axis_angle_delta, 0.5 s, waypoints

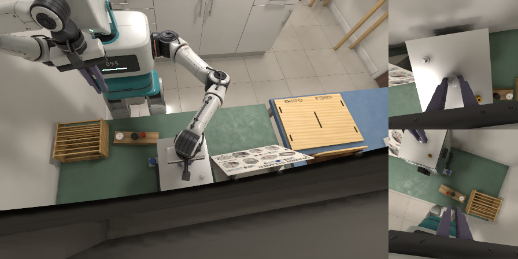R 302 -19 501, 8 4 -100, 15 -99 -3, 12. L 559 234 293, 0 0 -100, -2 -100 0, 31. Base. Camera 723 187 1056, -37 14 -92, 18 98 8

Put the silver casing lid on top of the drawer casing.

right position: 0.0 0.0 0.0
left position: -0.2 0.1 -0.5; rotation: -0.02 -0.05 -1.00 0.5; gripper: 0.0
base: 0.0 0.0 0.0
